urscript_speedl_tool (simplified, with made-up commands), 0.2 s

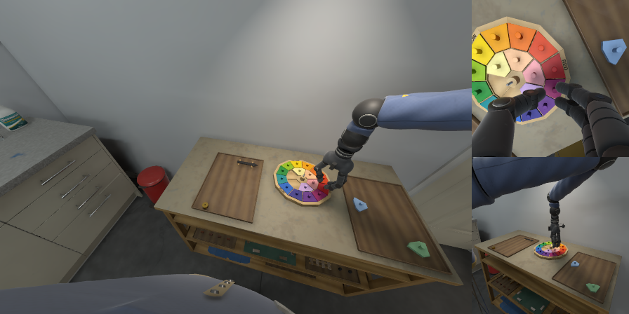R 414 601 444, 0 100 0, 62 0 -78, 17, tips 0 -20 177, 15 19 178, -15 19 178. Base. Camera 710, 0 70 71, 100 1 0

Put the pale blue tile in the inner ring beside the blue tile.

speedl(in_tool([0.077, 0.124, 0.002, -0.02, -0.04, 0.69]), a=5)
rq_move(227)
set_thumb([0.000, 0.000, 0.000])
set_index([0.000, 0.000, 0.000])
set_middle([0.000, 0.000, 0.000])
set_base([0.000, 0.000, 0.00])
